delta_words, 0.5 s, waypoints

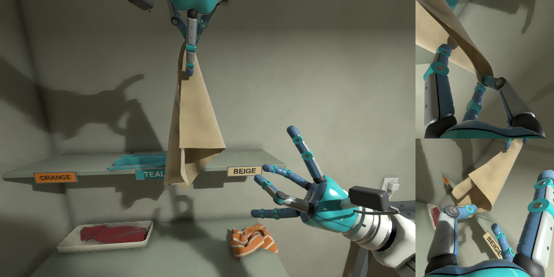R 112 125 251, -78 -26 56, 58 0 81, 41, tips 0 -27 123, 96 0 109, 0 27 123, -96 0 109. L -33 -143 319, -16 35 93, -99 -8 -14, 0, tips 0 3 124, 75 0 122, 0 -4 127, -75 0 122. Base. Head 0 12. Camera 1326, 0 21 98, 100 0 0

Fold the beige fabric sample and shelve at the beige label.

R right 0 tipaway 0 close 1t500500500i500500501m500500500r500500500 L right 0 tipaway 0t500469473i501500499m500548455r500500500 B500500500 E500501
